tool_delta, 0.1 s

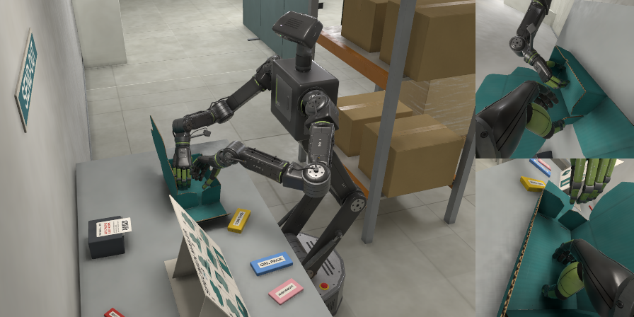R -218 1102 1612, -1 100 -1, 7 -1 -100, 60, tips 15 8 124, 21 83 125, 4 83 125, -13 83 122, -28 85 109. L -143 1004 1456, -48 86 -15, 39 6 -92, 36, tips 15 -21 124, 21 -72 126, 3 -71 125, -12 -71 122, -29 -73 110. Base. Camera 1119, -1 53 85, 100 1 0

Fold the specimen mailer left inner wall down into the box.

R502497515500501500485t499506501i500500500m500500500r500500500l500499500 L495526492506518496505t500502500i500498500m501496500r500496500l501495499
